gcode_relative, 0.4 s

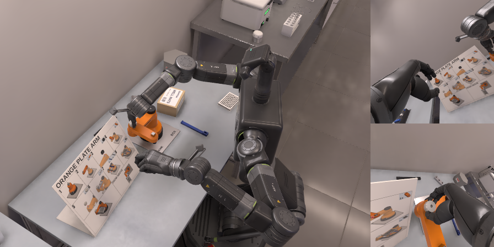R 537 23 211, 0 0 -100, 39 -92 0, 26, tips 15 26 124, 25 67 126, 6 66 125, -10 43 56, -22 42 51. L 400 370 372, 51 -14 -85, -82 22 -53, 30, tips 15 -24 124, 24 -69 126, 6 -69 125, -10 -40 66, -22 -40 59. Base. Camera 222 1128 1423, 5 -69 -73, -99 -14 7

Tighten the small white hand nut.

T1 G91 G1 X0.3 Y0.6 Z0.4 A0.1 B-0.2 C4.0 S28.0
T1 M100 (thumb) -4.6 -27.5 9.1
T1 M100 (index) 2.3 17.2 4.9
T1 M100 (middle) 1.0 12.2 4.1
